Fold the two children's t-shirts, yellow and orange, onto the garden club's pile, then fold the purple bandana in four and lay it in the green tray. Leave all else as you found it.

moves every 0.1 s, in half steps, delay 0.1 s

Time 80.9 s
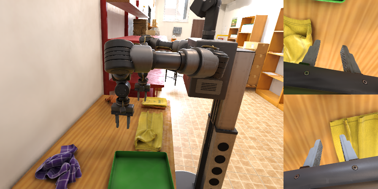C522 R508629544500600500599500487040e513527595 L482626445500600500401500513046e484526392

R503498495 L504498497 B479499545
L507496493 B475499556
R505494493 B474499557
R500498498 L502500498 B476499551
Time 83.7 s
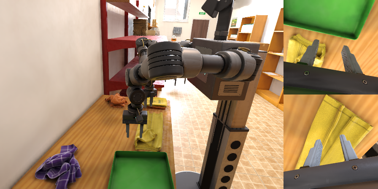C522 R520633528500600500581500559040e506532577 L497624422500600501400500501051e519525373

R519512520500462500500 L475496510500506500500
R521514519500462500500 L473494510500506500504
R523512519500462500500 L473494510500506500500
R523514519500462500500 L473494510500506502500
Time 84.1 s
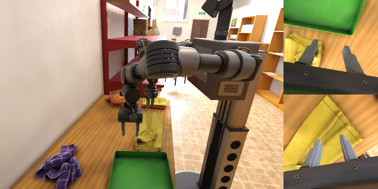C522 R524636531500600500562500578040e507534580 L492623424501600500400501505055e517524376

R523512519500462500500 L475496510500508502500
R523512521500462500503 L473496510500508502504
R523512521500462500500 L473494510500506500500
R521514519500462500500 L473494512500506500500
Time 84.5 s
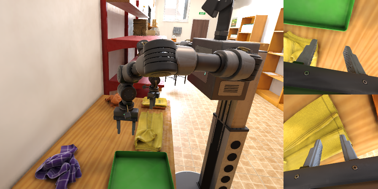C522 R528639535500600500540500592040e509537583 L487622426500600501401500510059e516524380

R518512516500466500496 L477494509498506500500
R514508514500472500500 L481496507
R512506510500478500500 L486498504500504500500
R507504509500486500500 L492500503500504500504
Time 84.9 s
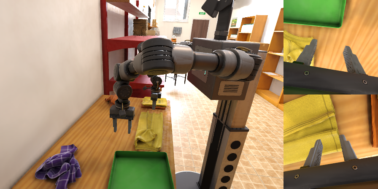C522 R532641539500600500519500598039e511540587 L482621428500600500401500513059e514523384

R505502503500492500500
L498500500
R500500500
L500500500
hold
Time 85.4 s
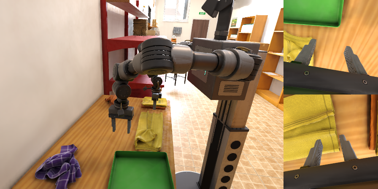C522 R532641539500600500514500599039e511541588 L481621428500600500401500515063e514523385

hold
L500500500500500500503
hold
L500500500500500500496
hold
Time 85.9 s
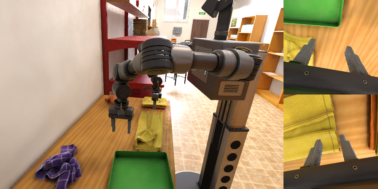C522 R532641539500600500514500599039e511541588 L481621428500600500401500515066e514523385

hold
R500506498
R499516496
R501534492
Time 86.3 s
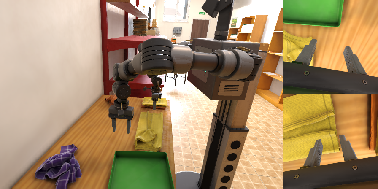C522 R532642539500600500514500599039e511541588 L482621428500600500401500515060e514523385

R500546488e505554495
R500546488e510562501 Le500494500
R501536490e512552500
R499526494e506528499
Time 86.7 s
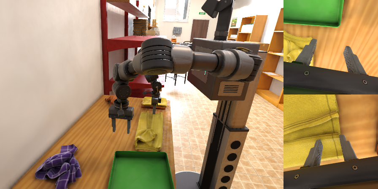C522 R532650537500600500514500599039e512550587 L481622428500600500401500515060e514523385

R498520498e506518497
R500516500
R500516498
R502514498
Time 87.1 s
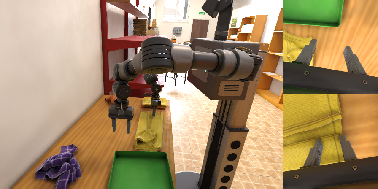C522 R532654537500600500514500599039e513555587 L481622428500600500401500515060e514522385

R502512498
hold
hold
hold
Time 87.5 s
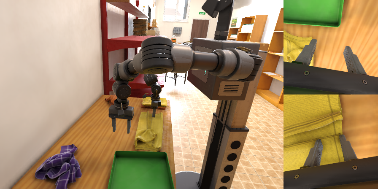C522 R532655536500600500514500599039e514556587 L482621428500600500401500515060e514522385

R500504498500500500490
R499504496500500500490
R499504494500500500490
R497504494500500500490
R497504494
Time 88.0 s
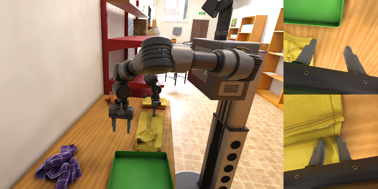C522 R532655536500600501514499599026e513556586 L482621428500600500401500515060e514523385

R499504496500502500490
R499504494498502500490
R499504494500500500497
R499504494
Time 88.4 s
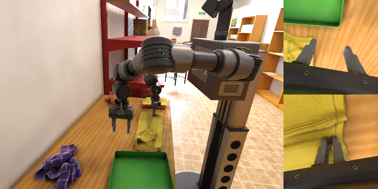C522 R532655535500600500514500599010e513556585 L482621428500600500401500515060e514523385

R499504494
R499504494
L500500500
R500504498
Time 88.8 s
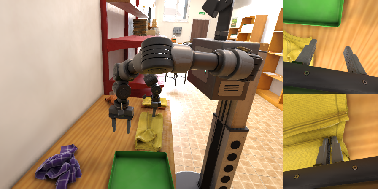C522 R532655534500600501514499599006e512556584 L482621428500600500401500515060e514523385

hold
hold
R499496494
R498486488
R497470476
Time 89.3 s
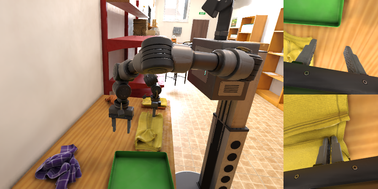C522 R532655533500600501514499599006e512556583 L482621428500600500401500515060e514523385

R494456469
R494448460
R492446457
R492442457e474450447
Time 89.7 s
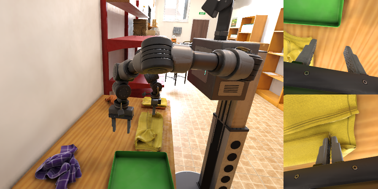C522 R531646526500600500514500599006e508551577 L482621428500600500401500515060e514522385

R492442457e476446447
R494446456e481450448
R493450452e483452448
R493458447
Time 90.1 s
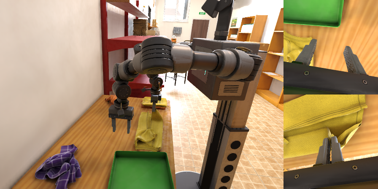C522 R529636518500600500514500599006e503541567 L482622428500600500401500515060e514523385

R491466439
R491480433
R490488431
R492494430
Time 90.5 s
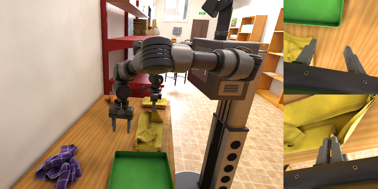C522 R527630506500600501514499599006e501535555 L482621428500600500401500515060e514522385

R490494431
R490496431
R488496429498500500500
R490496427
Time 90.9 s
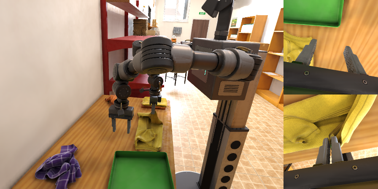C522 R525629492500600501514499599006e500535542 L482621428500600500401500515060e514522385

R490498429e505494437
R491498435
R491500447
R492498461
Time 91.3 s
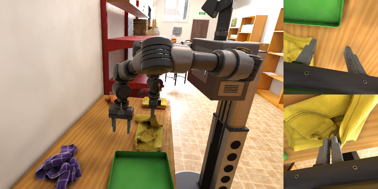C522 R523628479500600500514500599006e502534530 L482622428500600500401500515060e514523385

R494500475
R496500486
hold
hold
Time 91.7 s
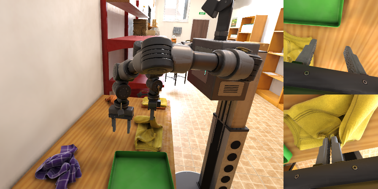C522 R522628474500600500514500599006e502534525 L482621428500600500401500515060e514523385

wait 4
R501496510
R503492520
R505488534e495476523 Le500502500
R509488547e498464527
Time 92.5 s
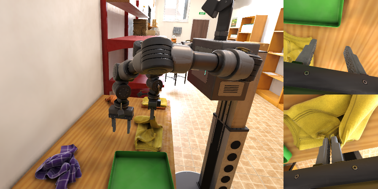C522 R523628475500600500514500599006e502534527 L482622428500600500401500515060e514523385

R510490557e495468539
R513492563e495482549
R511496565
R511498567
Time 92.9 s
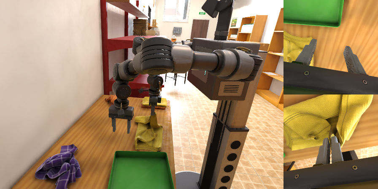C522 R524626486500600500514500599006e501528534 L482621428500600500401500515060e514523385

R513500567
R513504565
R515514563
R513522561
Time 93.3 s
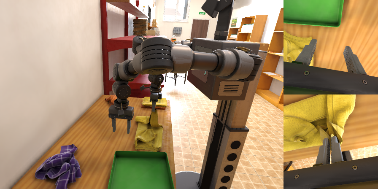C522 R527626499500600500514500599006e501528545 L482622428500600500401500515060e514523385

R512530559
R512532555
R509534553502500500500
R507536551
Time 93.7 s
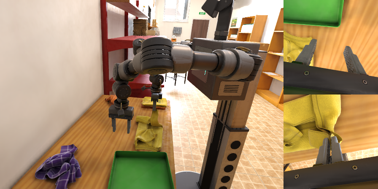C522 R529631510500600500514500599006e501534556 L482621428500600500401500515060e514523385

R507536551
R507536551
R507538553
R507540553
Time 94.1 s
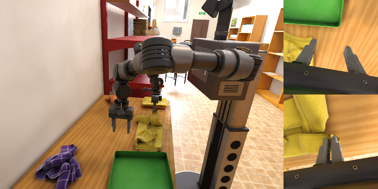C522 R530638520500600500514500599006e503540567 L482621428500600500401500515060e514523385

R507542553
R505542550
R504540544
R505534538
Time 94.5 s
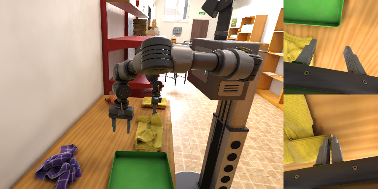C522 R532646531500600500514500599006e508548579 L482621428500600500401500515060e514523385

R504524528
R504516518
R501508508
hold
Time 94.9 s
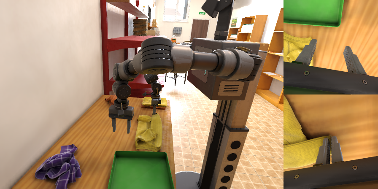C522 R532652536500600501514499599006e512552586 L482621428500600500401500515060e514523385

hold
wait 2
R502500500500500500520
hold
hold
